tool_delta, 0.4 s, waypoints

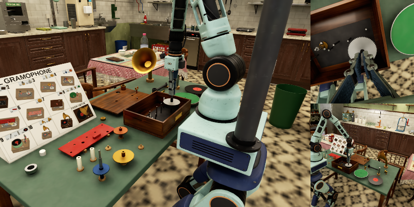R 99 392 996, 0 100 0, 53 0 85, 7. Base. Camera 530, 1 42 91, 100 -3 0

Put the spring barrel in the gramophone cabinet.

R499501503500500500493 B500500500
